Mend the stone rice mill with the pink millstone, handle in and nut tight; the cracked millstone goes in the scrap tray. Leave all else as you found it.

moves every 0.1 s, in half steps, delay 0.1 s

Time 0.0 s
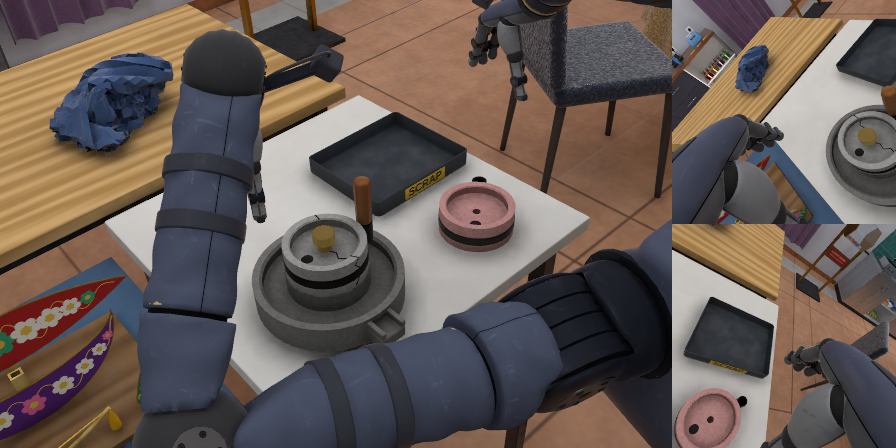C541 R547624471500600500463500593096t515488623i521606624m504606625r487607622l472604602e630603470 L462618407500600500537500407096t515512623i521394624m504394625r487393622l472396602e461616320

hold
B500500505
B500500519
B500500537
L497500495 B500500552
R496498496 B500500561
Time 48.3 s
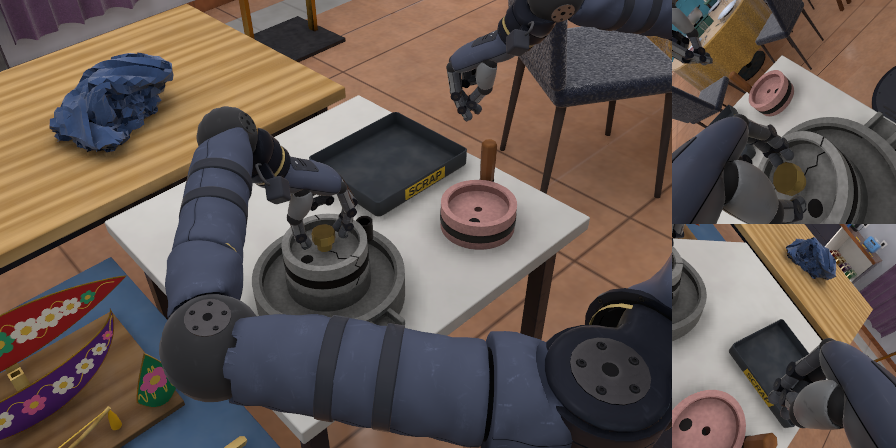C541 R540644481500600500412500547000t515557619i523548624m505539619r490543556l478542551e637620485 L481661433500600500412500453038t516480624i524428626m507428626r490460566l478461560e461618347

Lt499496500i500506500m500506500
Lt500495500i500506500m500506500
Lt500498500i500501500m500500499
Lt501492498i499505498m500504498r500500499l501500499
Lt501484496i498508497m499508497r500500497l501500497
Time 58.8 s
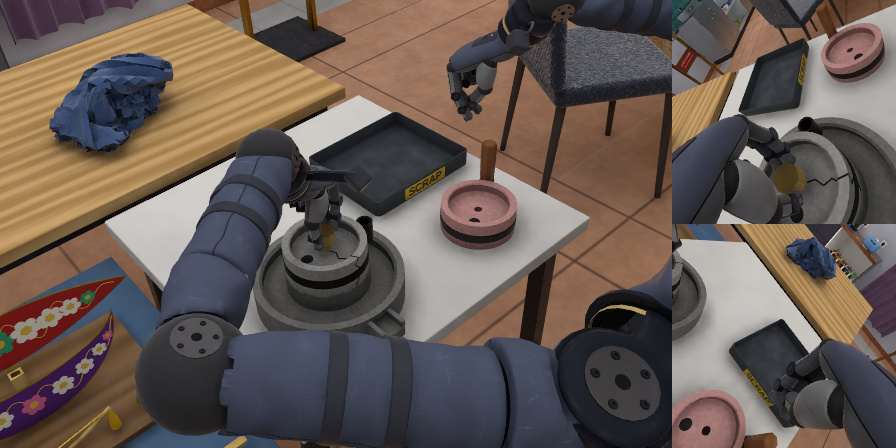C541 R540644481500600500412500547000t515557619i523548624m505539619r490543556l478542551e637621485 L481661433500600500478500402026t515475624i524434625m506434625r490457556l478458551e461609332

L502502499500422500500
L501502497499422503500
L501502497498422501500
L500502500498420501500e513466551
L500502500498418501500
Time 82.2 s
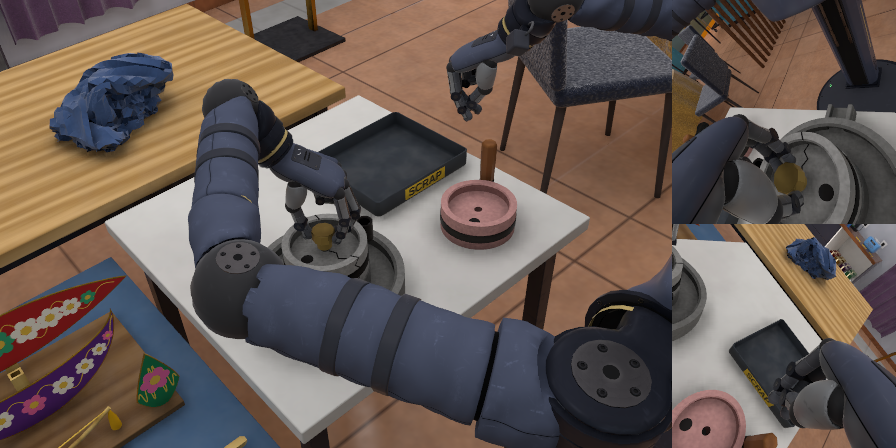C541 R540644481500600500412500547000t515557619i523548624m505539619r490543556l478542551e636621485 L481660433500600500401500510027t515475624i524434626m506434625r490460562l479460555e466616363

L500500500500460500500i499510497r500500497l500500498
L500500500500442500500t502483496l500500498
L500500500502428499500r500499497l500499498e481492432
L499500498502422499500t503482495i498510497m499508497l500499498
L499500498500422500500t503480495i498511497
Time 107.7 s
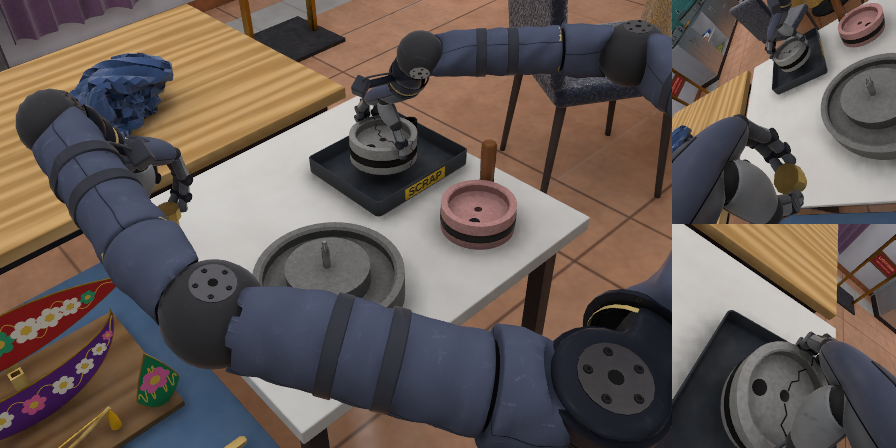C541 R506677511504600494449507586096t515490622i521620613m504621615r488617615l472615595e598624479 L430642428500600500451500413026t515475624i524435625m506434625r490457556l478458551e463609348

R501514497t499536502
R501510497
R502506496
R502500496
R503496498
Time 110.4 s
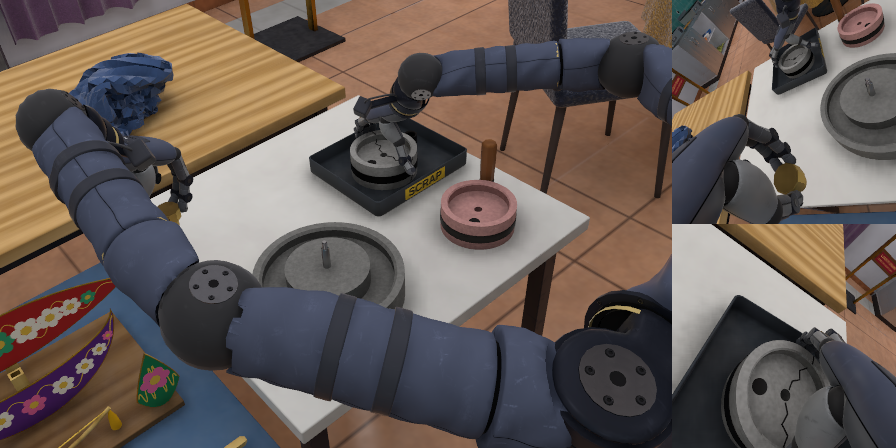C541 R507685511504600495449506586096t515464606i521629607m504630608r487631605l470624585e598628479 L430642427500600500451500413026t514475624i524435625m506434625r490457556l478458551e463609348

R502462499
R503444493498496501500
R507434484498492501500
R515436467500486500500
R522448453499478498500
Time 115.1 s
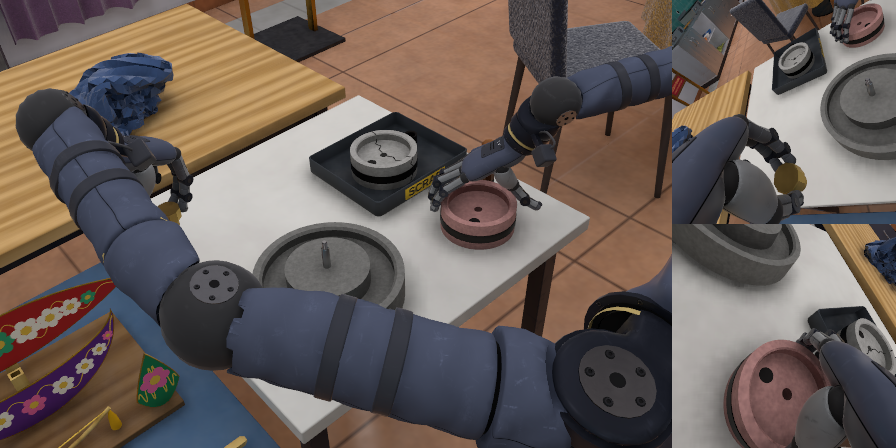C541 R546686470507600498402507519096t515466609i521627609m504628611r487628607l471621588e645631484 L430642427500600500451500413026t515475624i524435625m506434625r490457556l478458551e463610348

Rt500503502i501500500m500494504r500496504l501495505
Rt500502502m500495504r500496504l500495505
Rt500503502m499500500r500496504l500495504 Lt501480494m501508497
Rt500503502r500495504l500495504
Rt500503502m500500499r500494504l500495503
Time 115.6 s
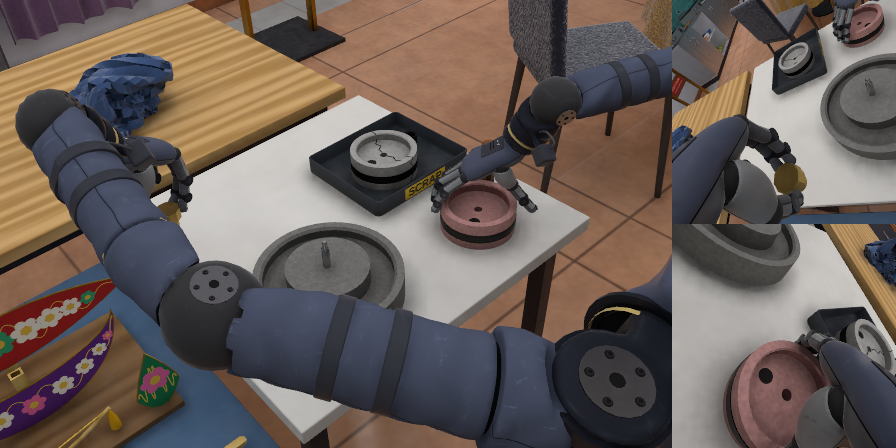C541 R545686470507600498402507519096t515471613i522626610m504624614r488621613l472612597e645631484 L430642427500600500451500413026t515475624i524435625m507434625r490457556l478458551e463610348

Rt500503502i499500500r500494504l500495503
Rt500503502r500499500l500497502
Rt500503502l500501500
hold
Rt500503502
hold
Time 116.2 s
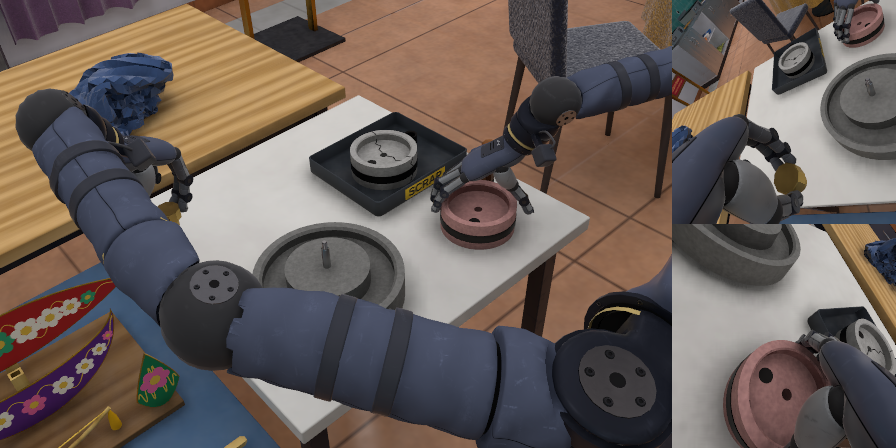C541 R545686470507600498402507519096t515477617i521626610m504624614r487619614l471610599e645631484 L430642427500600500451500413026t515475624i524435625m507434625r490457556l478458551e463610348

Rt500502501
hold
Rt500501500
Ri500499501r500501500l500506495
Rt500507502i500494503m500497501r500499500
Rt501523506i500487506m500492502r500498501l500505495 Lt503480494
Rt502541507i500479509m500487504r500496501
Rt503541504i500479508m500487504r500495502
Rm500487504
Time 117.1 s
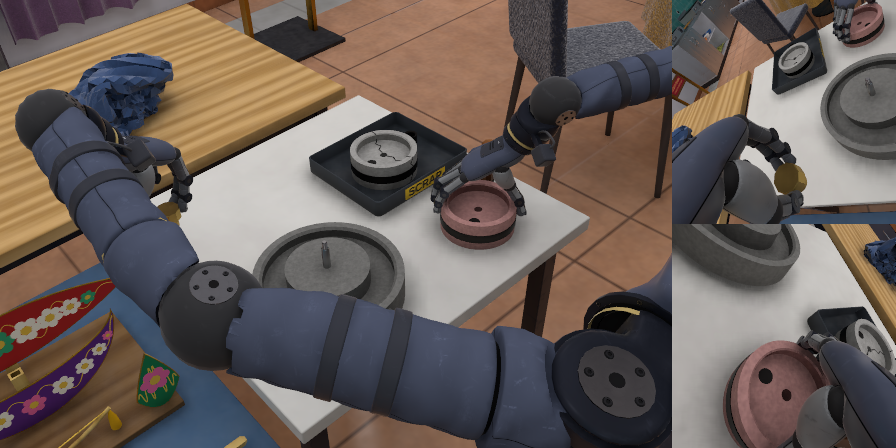C541 R545686470507600498402507519096t515488620i521622612m504623614r487618614l472614595e645631484 L430642427500600500451500413026t515475624i524435625m507434625r490457556l478458551e463610348

Rt503537504i499479508r501494502
Rm500486504
Rr501494503
hold
R502498499
R502494499r501497501
R502488499
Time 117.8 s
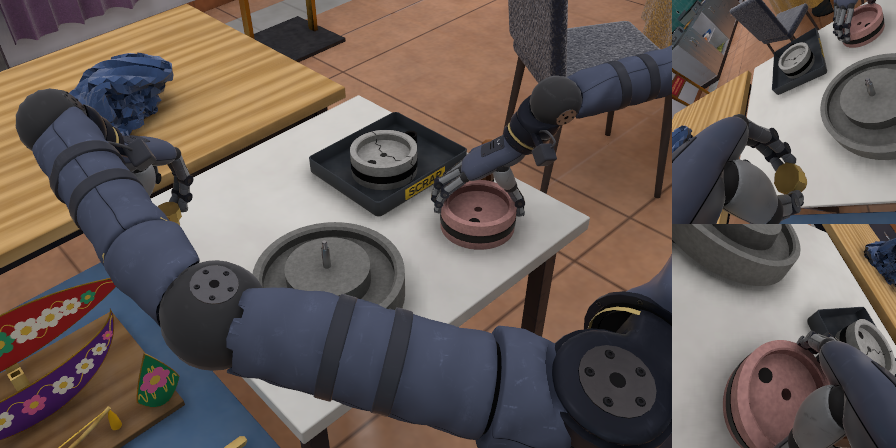C541 R546686470507600498402507518096t515491622i521622612m504623614r487618615l472613596e645631484 L430642427500600500451500413026t515475624i524435625m507434625r490457556l478458551e463610348

R502482499
R500478500t501535502i499478508r501496502
R497474499
R497472499
R499474498t499536502r501499500
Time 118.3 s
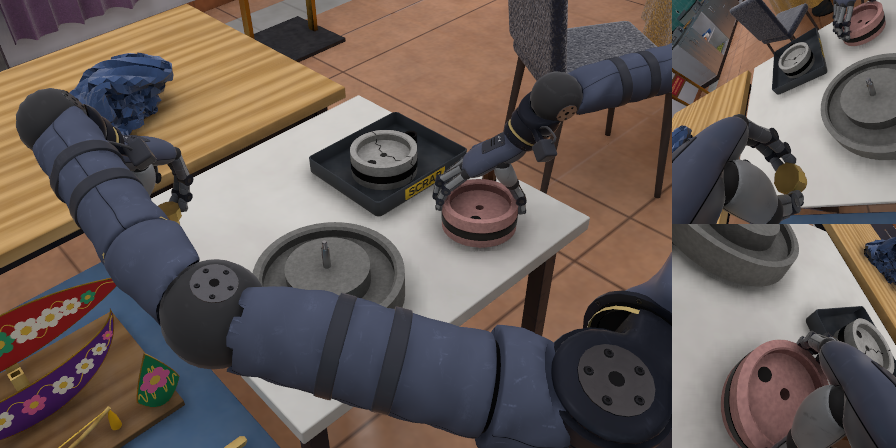C541 R546684470507600498402508519096t517491622i521622612m504622615r487617615l472613596e645630484 L430642428500600500451500413026t515475624i524435625m507434625r490457556l478458551e463610348

R499470498
hold
Ri500479508r501496501
hold
R502490499t500535502m500486503r501495502
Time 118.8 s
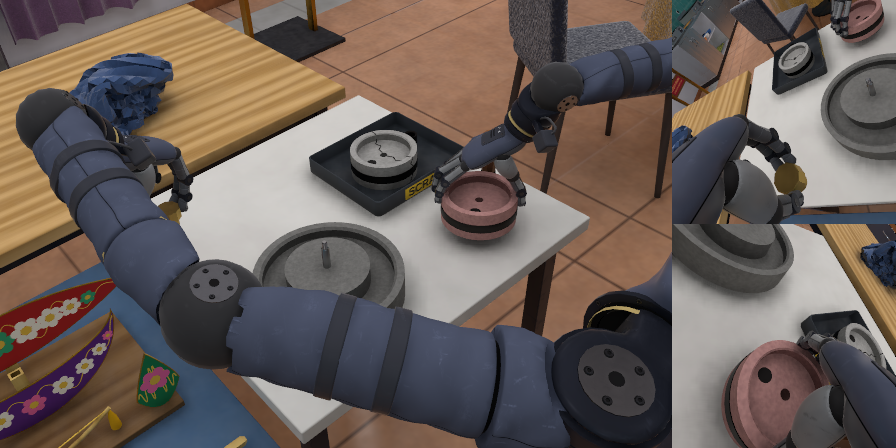C541 R546681470507600498402507519096t516491622i521622612m505622615r488618615l472614595e645629484 L430642428500600500451500413026t515475624i524435625m507434625r490457556l478458551e463610348

R501480497503502501500
R497464495503504501500
R490444492501508502500
R484430489501512502500
R476424484501514502500t500536502r500497501
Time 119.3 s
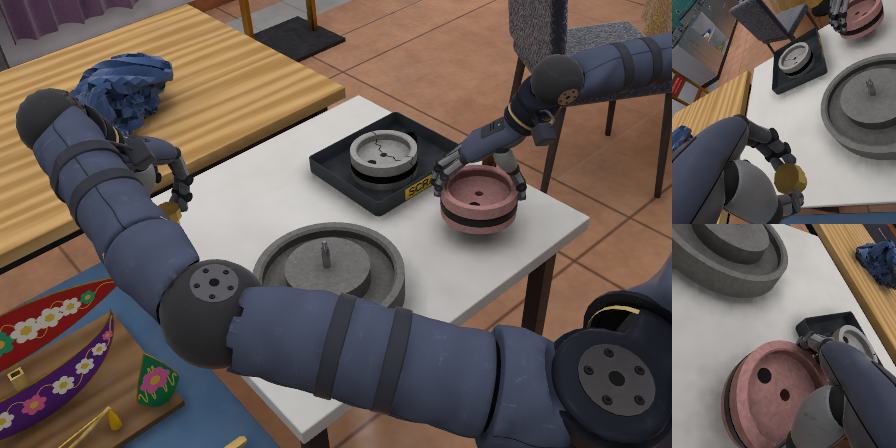C541 R545675469507600498403507522096t515490622i521621613m505622615r488617615l472614595e643627485 L430642428500600500451500413026t515475624i524435625m507434625r490457556l478458551e463610348

R468426475501518502500
R458436470501522502500e438460503
R449448464502524499500
R443456462502524499500
R442460461501524502500
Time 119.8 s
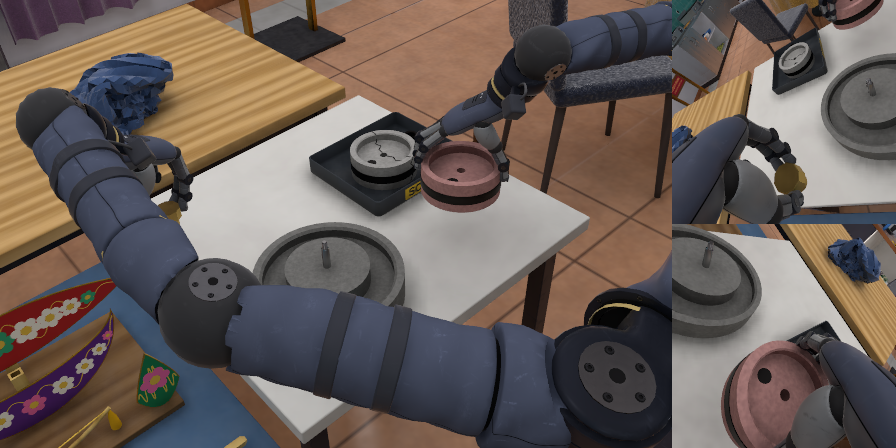C541 R535660463507600497408507539096t515490622i521621613m505622615r487617615l472614595e629617485 L430642428500600500451500413026t515475624i524435625m507434625r490457556l478458551e463609348

R442462461501524502500
R442464461501524502500r501496502
R442466461503524501500
R439470460503524501500
R438476458501524502500m499487503r501499500
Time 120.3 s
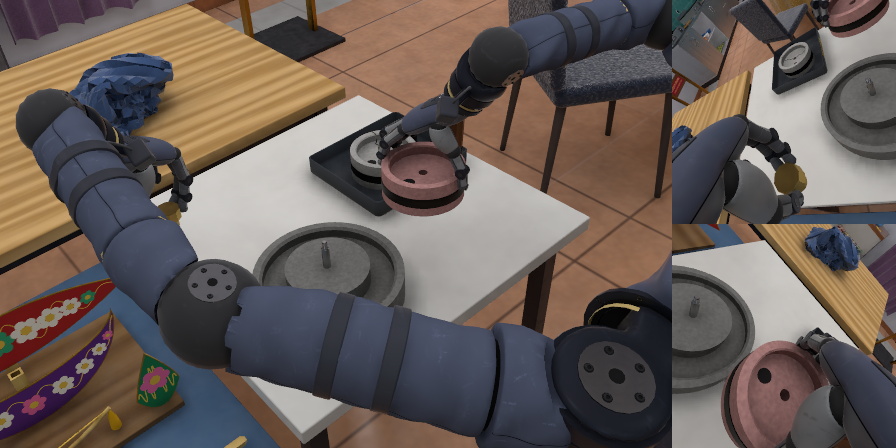C541 R519652452506600496420507559096t515490622i521621613m505622615r488617615l472614595e606610481 L430642428500600500451500413026t515475624i524435625m507434625r490457556l478458551e463609348

R437482459501524502500
R438486461501524502500
R438488461501524502500t501535502i499480507r501495502
R441488462503526501500
R441490462503524501500
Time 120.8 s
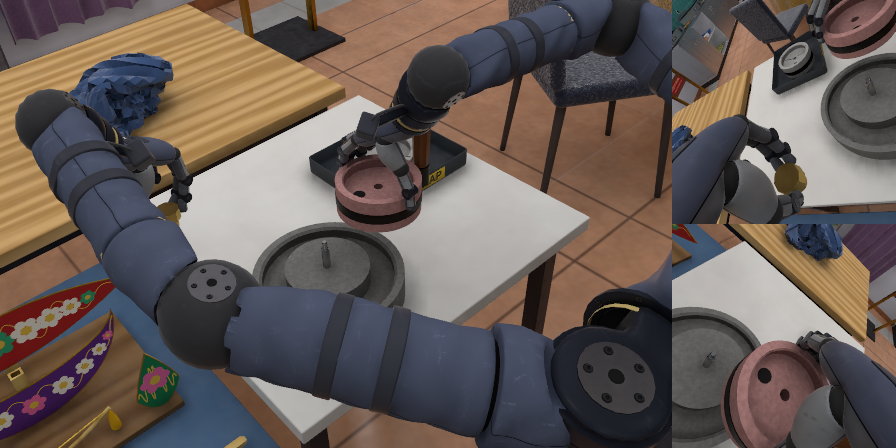C541 R501650442505600494436508576096t515490622i521621613m505622615r488617615l472614595e584606469 L430642428500600500451500413026t515475624i524435625m507434625r490457556l478458551e463609348

R441494462501524502500r501497501
R439498463501524502500
R446500467503520501500
R461500475503516501500
R480498487502510503500
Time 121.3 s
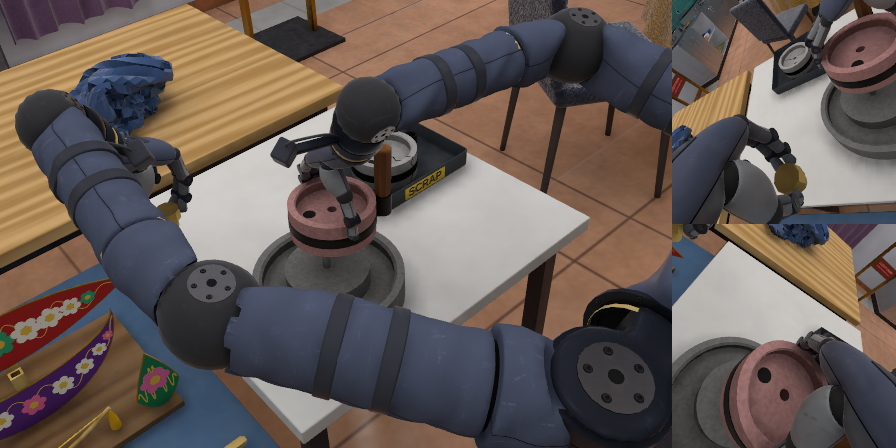C541 R484652432504600493454508588096t516490622i521621613m505621615r488617615l472615595e565606451 L430642428500600500451500413026t515475624i524435625m507434625r490457556l478458551e463609348

R495494496
R503490501501500502500
hold
hold
hold
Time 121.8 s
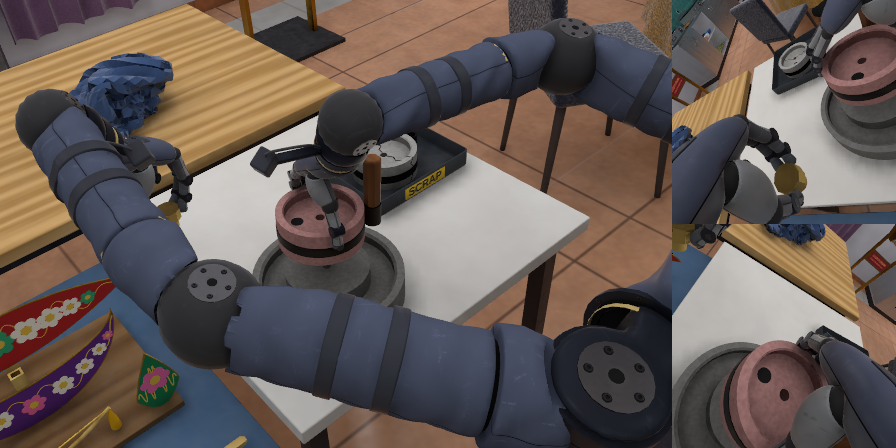C541 R481653430503600493458507590096t516490622i521621613m505621615r488617615l472615594e563606448 L430642428500600500451500413026t515475624i524435625m507434625r490457556l478458551e463609348

Rt499535502m500486503 Lt503479494i498511497m499508497
R506488498
R505486497
hold
R503488498502500499500
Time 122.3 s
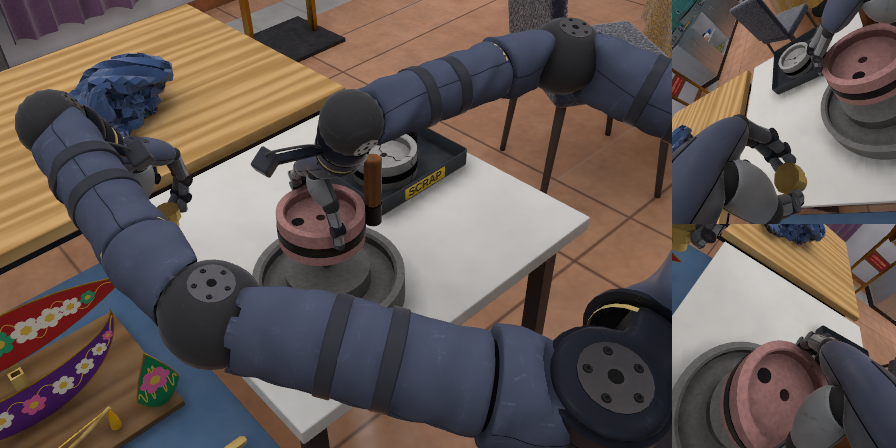C541 R481653430503600494458507590096t516490622i521621613m505621615r488617615l472615594e563606448 L430642428500600500451500413026t516475624i524434626m506434625r490457556l478458551e463609348

hold
R503492501
R501494502504500495500
R502498503506500491500
R503500501506500494500
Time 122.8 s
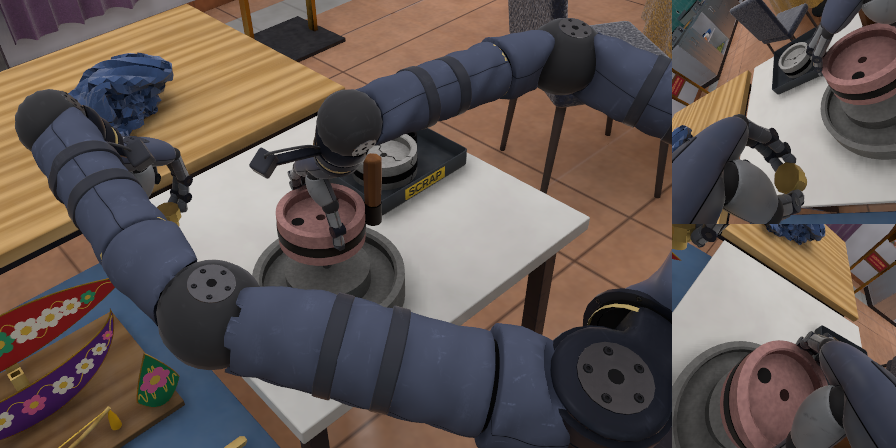C541 R481653430505600495458507591096t516490622i521621613m505621615r488617615l472615594e562606447 L430642428500600500451500413026t516475624i524434626m506434625r490457556l478458551e463609348

R503502501t499534502r500496502
R503502498
R503502498
R503502498r501499500
R502502499
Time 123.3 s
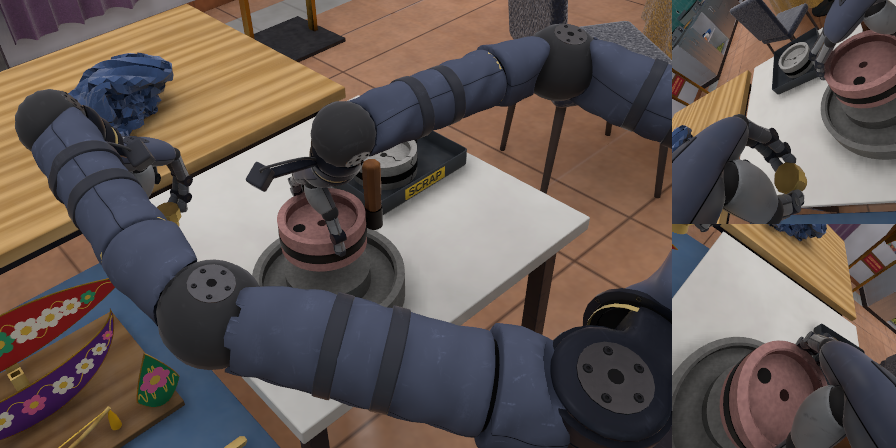C541 R481656431507600496458506591096t515490622i521620613m505621615r488616616l472615594e561607446 L430642428500600500451500413026t516475624i524434626m506434625r490457556l478458551e463609348

R503498501
Rr501496501
hold
Rm499487503r500495502
hold
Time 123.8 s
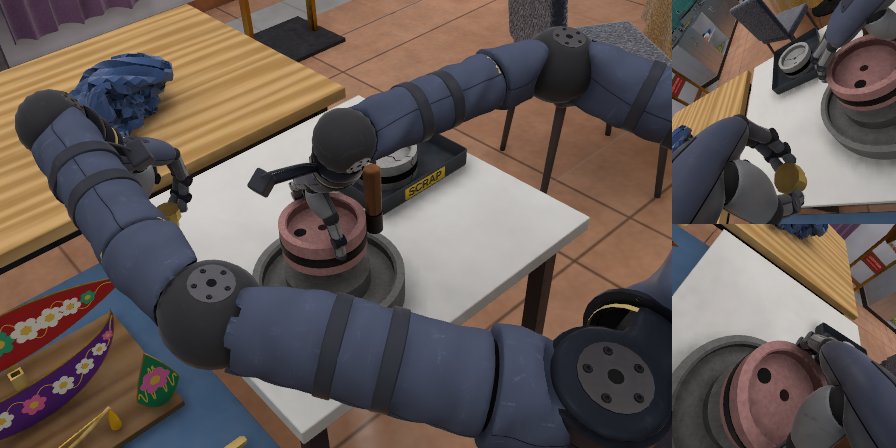C541 R481658431507600497458506591096t515490622i521620613m505621615r488616615l472615594e561608446 L430642428500600500451500413026t516475624i524434626m506434625r490457556l478458551e463609348

R502494499
R502500499 Lt501480494
R503504498r501497501
R503502498
R503500498
R502498499
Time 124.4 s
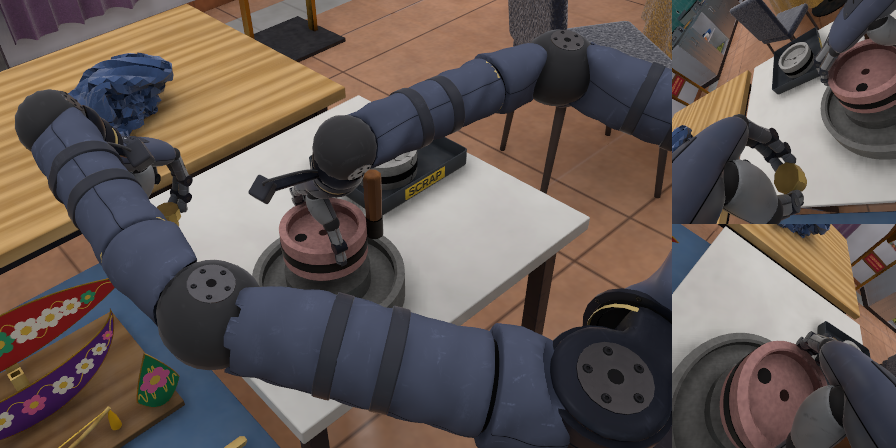C541 R481661431507600497458506591096t515490622i521620613m505621615r488616615l472615594e561609447 L430642428500600500451500413026t515475624i524434626m506434625r490457556l478458551e463609348

hold
hold
R503488498r501496502
hold
R503490498
R503498498r500499501
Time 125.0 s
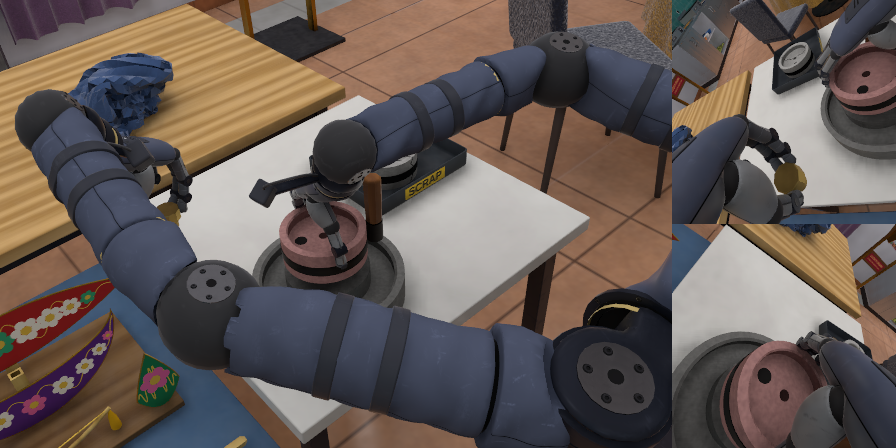C541 R481662431507600497458506591096t515490622i521620613m505621615r488616615l472615594e561610447 L430642428500600500451500413026t515475624i524434626m506434625r490457556l478458551e463609348

R504504500
R504508500
R502508499
R502506499
R502504499
